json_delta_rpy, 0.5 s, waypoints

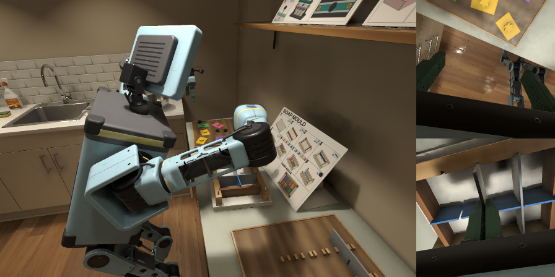R 494 -38 127, -1 0 -100, -24 -97 0, 3. L 397 447 281, 0 0 -100, 0 -100 0, 110. Base. Camera 117 -729 674, 26 83 -49, 94 -33 -4

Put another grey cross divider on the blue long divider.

{"right": {"position": {"x": 0.0, "y": 0.1, "z": -12.2}, "grip": 0.00}, "left": {"position": {"x": -0.1, "y": 0.1, "z": 0.0}}}
